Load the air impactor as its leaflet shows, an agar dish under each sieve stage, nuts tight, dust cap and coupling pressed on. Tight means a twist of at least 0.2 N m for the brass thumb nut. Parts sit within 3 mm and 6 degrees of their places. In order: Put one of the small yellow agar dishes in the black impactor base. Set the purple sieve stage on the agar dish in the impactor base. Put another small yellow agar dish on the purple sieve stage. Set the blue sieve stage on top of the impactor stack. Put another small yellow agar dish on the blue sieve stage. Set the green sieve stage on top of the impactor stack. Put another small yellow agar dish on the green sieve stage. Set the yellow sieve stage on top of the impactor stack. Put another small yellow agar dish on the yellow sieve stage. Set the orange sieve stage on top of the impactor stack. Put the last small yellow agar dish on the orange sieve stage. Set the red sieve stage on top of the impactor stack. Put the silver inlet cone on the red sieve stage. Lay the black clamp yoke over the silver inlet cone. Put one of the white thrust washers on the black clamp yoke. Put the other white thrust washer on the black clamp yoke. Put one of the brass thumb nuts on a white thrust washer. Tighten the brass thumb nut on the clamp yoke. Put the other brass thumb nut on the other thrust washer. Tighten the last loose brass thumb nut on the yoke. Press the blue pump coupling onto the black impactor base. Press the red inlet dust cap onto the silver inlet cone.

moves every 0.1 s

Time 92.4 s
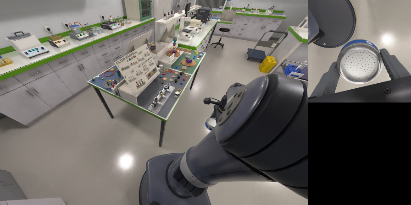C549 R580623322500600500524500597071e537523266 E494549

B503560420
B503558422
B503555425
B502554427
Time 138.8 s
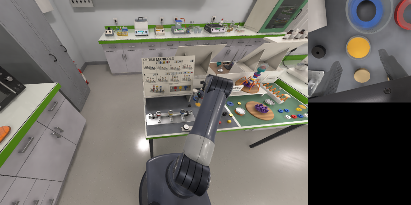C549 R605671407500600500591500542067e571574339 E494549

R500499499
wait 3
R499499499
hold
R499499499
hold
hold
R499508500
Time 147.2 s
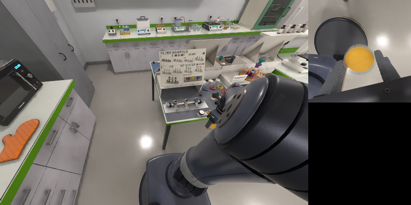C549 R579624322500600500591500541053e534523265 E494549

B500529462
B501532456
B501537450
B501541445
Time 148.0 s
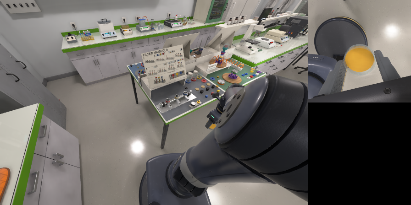C549 R579624322500600500591500541053e536523265 E494549

B503557424
B503559421
B503560419
B503562416
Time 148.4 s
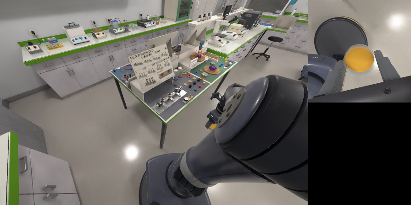C549 R579624322500600500591500541053e536523265 E494549

B503562417
B503562416
B504562416
B504562417
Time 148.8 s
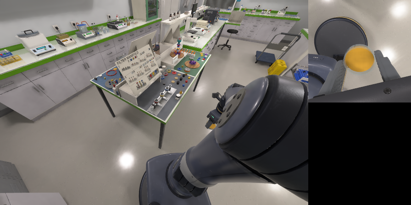C549 R579624322500600500591500541053e536523265 E494549

B503561418
B503560419
B503559421
B503557423
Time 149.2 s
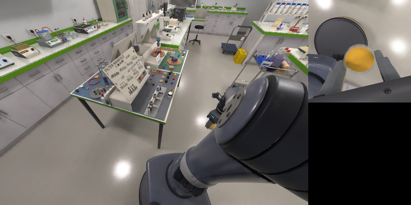C549 R579624322500600500591500541053e536523265 E494549

B502553428
B502550432
B502548435
B501545439
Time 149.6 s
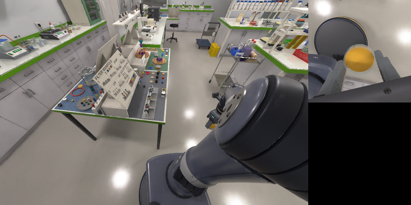C549 R579624322500600500591500541053e536523265 E494549

B501541444
B501537450
B501533457
B500527463
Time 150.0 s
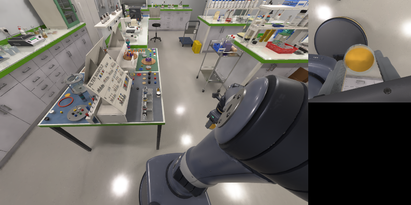C549 R579624322500600500591500541053e535523265 E494549

B500523469
B500518476
B500514482
B500508489
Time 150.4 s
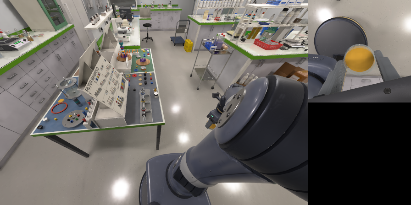C549 R579624322500600500591500541053e534523265 E494549

hold
B500503499
B500506500
B500511500
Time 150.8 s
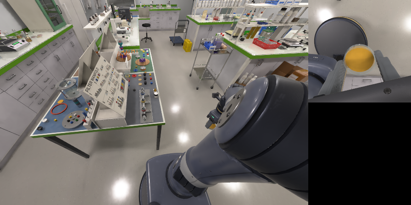C549 R579624322500600500591500541053e534523265 E494549

B500516500
B500521500
B500525501
B500530501
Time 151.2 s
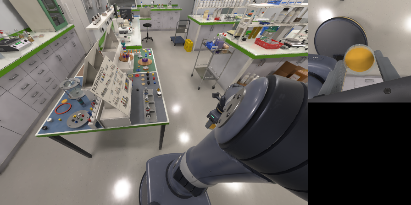C549 R579624322500600500591500541053e535523265 E494549

B500534500
B500538500
B500542500
B500546500
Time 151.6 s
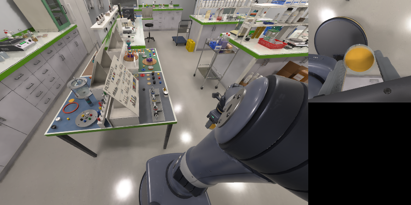C549 R579624322500600500591500541053e533523265 E494549

B500550500
B500553500
B500557500
B500560500
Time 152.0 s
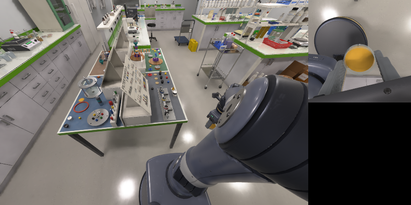C549 R579624322500600500591500541053e537523265 E494549

B500561500
B500566500
B500568501
B500569501
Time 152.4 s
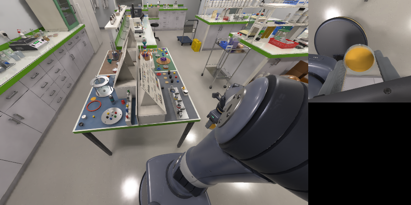C549 R579624322500600500591500541053e537523265 E494549

B500571500
B500573500
B500574500
B500574500
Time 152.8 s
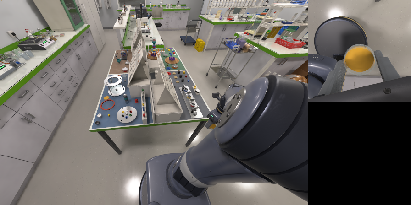C549 R579624322500600500591500541053e537523265 E494549

B500575500
B500576501
B500575501
B500576500
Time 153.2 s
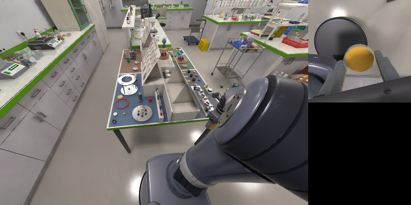C549 R579624322500600500591500541053e537523265 E494549

B500575500
B499572500
B500571500
B500571500
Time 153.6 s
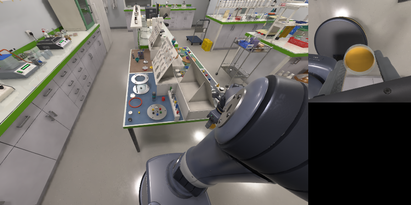C549 R579624322500600500591500541053e537523265 E494549

B500569500
B500566500
B500564501
B500561501
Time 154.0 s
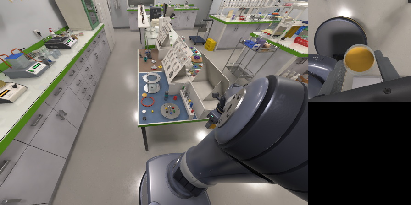C549 R579624322500600500591500541053e537523265 E494549

B500559500
B500556500
B500553500
B500549500
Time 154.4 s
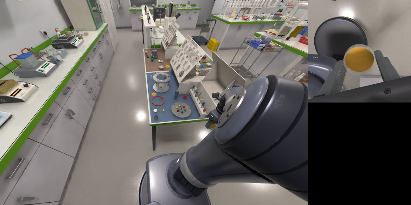C549 R579624322500600500591500541053e536523265 E494549

B500546500
B500541500
B500537500
B500532500
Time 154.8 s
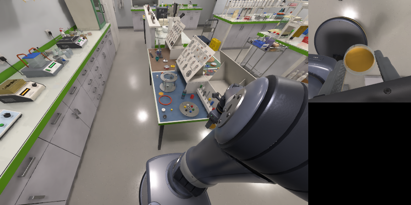C549 R579624322500600500591500541053e535523265 E494549

B500528500
B500524500
B500520500
B500515500
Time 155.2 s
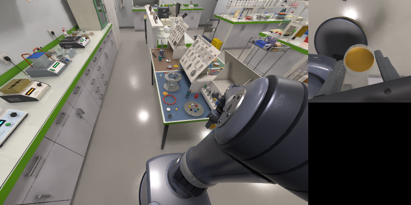C549 R579624322500600500591500541053e535523265 E494549

B500510500
hold
B500502499
B500505494
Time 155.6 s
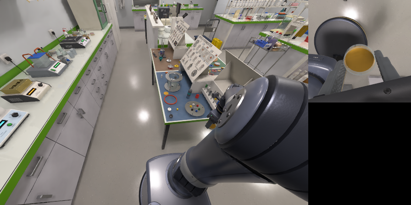C549 R579624322500600500591500541053e533523265 E494549

B500510487
B501516480
B501521474
B501526467
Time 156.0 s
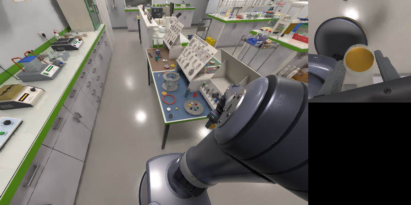C549 R579624322500600500591500541053e534523265 E494549

B502530460
B502535454
B503539449
B503544443
